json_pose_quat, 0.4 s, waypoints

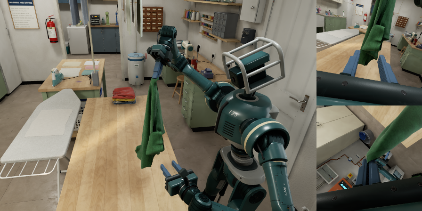R 472 -5 1483, 35 56 -76, -56 -52 -64, 3. L 452 212 1187, 27 -96 -3, -96 -27 0, 40. Base. Camera 622 845 1790, -17 -87 -46, -98 18 2
{"right": {"position": [0.472, -0.005, 1.483], "rotation": [0.344, -0.870, 0.346, -0.061], "gripper": 0.003}, "left": {"position": [0.452, 0.212, 1.187], "rotation": [0.419, 0.573, -0.433, 0.555], "gripper": 0.040}, "base": [0.000, 0.000, 0.000]}

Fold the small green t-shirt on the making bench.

{"right": {"position": [0.472, -0.005, 1.481], "rotation": [0.342, -0.841, 0.417, -0.040], "gripper": 0.000}}
